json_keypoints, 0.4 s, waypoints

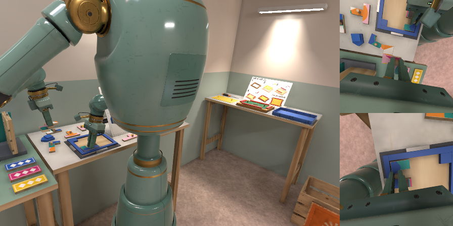R 283 127 33, -2 25 -97, 100 9 0, 11. L 338 278 167, -1 -18 -98, -100 2 0, 11. Base. Camera -574 494 516, 65 -69 -32, -71 -70 8
{"right": {"points": [285.9, 96.6, 148.9, 267.7, 125.6, 32.9, 298.3, 128.3, 32.8]}, "left": {"points": [339.3, 299.9, 285.1, 323.1, 278.6, 167.1, 353.6, 277.9, 167.0]}, "base": [0.0, 0.0, 0.000]}

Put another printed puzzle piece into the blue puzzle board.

{"right": {"points": [283.7, 97.8, 149.1, 270.6, 127.2, 33.1, 290.5, 128.9, 33.0]}, "left": {"points": [339.2, 299.8, 285.2, 328.3, 278.5, 167.2, 348.3, 278.0, 167.1]}}
